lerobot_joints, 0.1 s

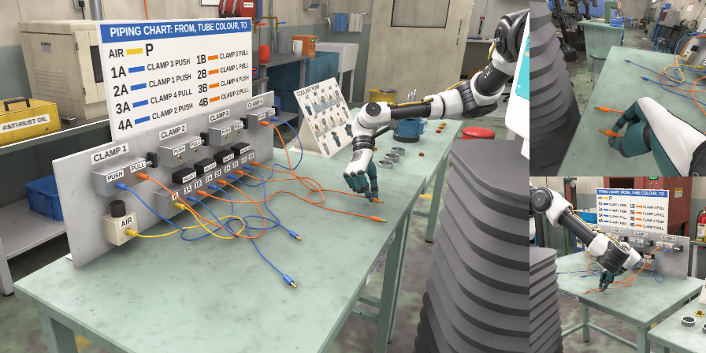R joints -15 56 108 97 -72 -38, 272 -302 36, -38 29 -88, 60 80 0, 1, tips 16 34 125, 16 56 126, 7 45 66, -10 42 59, -21 40 53. Torso joints 389. Base. Camera 439 776 528, 12 -92 -38, -99 -13 1
{"j1.pos": -15.2, "j2.pos": 55.7, "j3.pos": 107.7, "j4.pos": 97.5, "j5.pos": -72.4, "j6.pos": -38.1, "grip.pos": 1, "thumb_x.pos": 15.6, "thumb_y.pos": 34.1, "thumb_z.pos": 124.8, "index_x.pos": 16.1, "index_y.pos": 55.7, "index_z.pos": 125.8, "middle_x.pos": 6.6, "middle_y.pos": 44.5, "middle_z.pos": 66.1, "ring_x.pos": -10.1, "ring_y.pos": 41.6, "ring_z.pos": 58.7, "little_x.pos": -21.1, "little_y.pos": 40.3, "little_z.pos": 53.3, "t1.pos": 389.4, "forward.pos": 0.0, "left.pos": 0.0, "turn_left.pos": 0.0}

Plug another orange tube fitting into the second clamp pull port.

{"j1.pos": -16.8, "j2.pos": 54.9, "j3.pos": 110.7, "j4.pos": 95.4, "j5.pos": -69.6, "j6.pos": -34.3, "grip.pos": 0, "thumb_x.pos": 15.9, "thumb_y.pos": 41.0, "thumb_z.pos": 122.8, "index_x.pos": 17.1, "index_y.pos": 48.7, "index_z.pos": 123.3, "middle_x.pos": 6.6, "middle_y.pos": 44.3, "middle_z.pos": 65.8, "ring_x.pos": -10.3, "ring_y.pos": 42.4, "ring_z.pos": 57.8, "little_x.pos": -21.4, "little_y.pos": 41.1, "little_z.pos": 52.8, "t1.pos": 389.4, "forward.pos": -0.1, "left.pos": -0.1, "turn_left.pos": 0.0}
